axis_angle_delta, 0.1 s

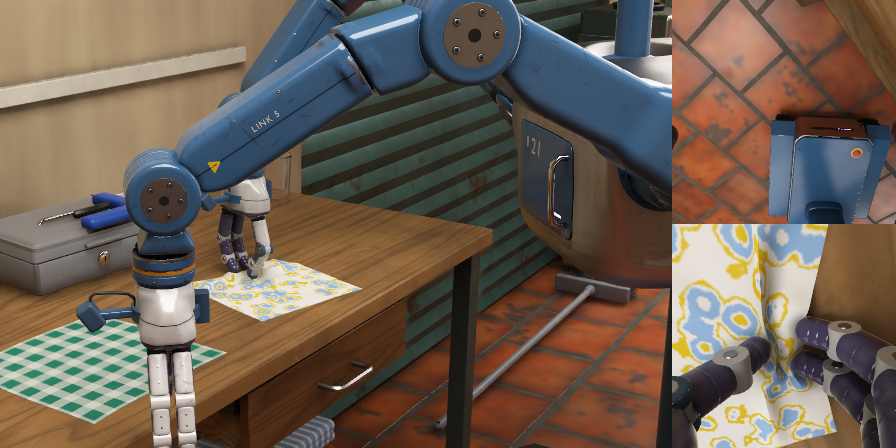R 498 -368 17, 0 0 -100, 48 -88 0, 13, tips 0 -16 145, 12 15 146, -12 13 147. L 660 225 70, 0 0 -100, 0 -100 0, 126, tips 0 75 145, 12 -74 147, -12 -74 147. Camera 717 1200 567, -21 -93 -29, -98 22 1

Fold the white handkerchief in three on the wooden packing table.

right position: 0.0 0.0 -0.1; rotation: -0.69 -0.68 -0.27 0.1; gripper: 0.5; thumb: 0.0 0.4 0.0; index: 0.0 -0.4 0.0; middle: 0.0 -0.5 0.0
left position: 0.1 0.0 0.0; rotation: 0.19 -0.98 -0.01 0.1
